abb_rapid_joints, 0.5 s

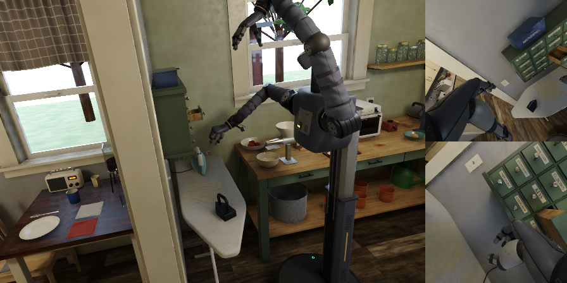R joints 38 94 -62 120 6 -21 64, 511 -410 1172, 48 -15 -86, 84 36 40, 12, tips 15 28 125, 15 66 126, 7 44 74, -10 40 66, -21 39 59. L joints 163 -6 -100 39 123 -109 48, 370 -50 1745, 0 0 -100, -100 0 0, 96, tips 15 12 123, 21 -106 124, 4 -106 125, -13 -107 122, -28 -104 102. Torso joints 916. Camera 763 1162 1794, -14 -92 -36, -98 19 -10
T_ROB_R: MoveAbsJ [37.9,93.6,-62.3,120.1,6.1,-21.2,63.7], vmax, fine, tool0;
T_ROB_R: g_MoveTo 12.3;
T_ROB_R: Set_thumb [14.9,27.7,124.6];
T_ROB_R: Set_index [14.9,66.3,125.6];
T_ROB_R: Set_middle [6.7,43.7,73.5];
T_ROB_R: Set_ring [-10.3,40.4,65.8];
T_ROB_R: Set_little [-21.2,39.2,59.3];
T_ROB_L: MoveAbsJ [162.9,-6.2,-99.5,39.0,123.4,-109.2,48.1], vmax, fine, tool0;
T_ROB_L: g_MoveTo 96.0;
T_ROB_L: Set_thumb [15.0,12.0,123.1];
T_ROB_L: Set_index [21.1,-105.7,124.2];
T_ROB_L: Set_middle [4.0,-106.2,125.3];
T_ROB_L: Set_ring [-12.5,-106.9,121.5];
T_ROB_L: Set_little [-28.1,-104.4,102.2];
Set_torso [915.8];

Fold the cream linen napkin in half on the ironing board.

T_ROB_R: MoveAbsJ [39.4,83.7,-59.3,120.6,16.9,-46.0,66.3], vmax, fine, tool0;
T_ROB_R: g_MoveTo 12.1;
T_ROB_R: Set_thumb [15.1,28.2,124.1];
T_ROB_R: Set_index [15.0,65.6,125.4];
T_ROB_R: Set_middle [6.6,43.5,73.2];
T_ROB_R: Set_little [-20.9,39.2,59.3];
